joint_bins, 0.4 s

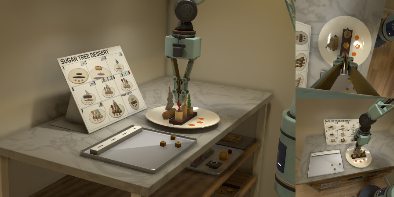R joints -6 19 130 1 32 119, 563 60 114, 0 1 -100, -92 40 0, 1. Torso joints 19. Base. Camera 583 1933 608, 6 -96 -26, -100 -7 4

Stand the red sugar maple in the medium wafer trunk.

128 129 128 128 126 128 0 128 128 128 128
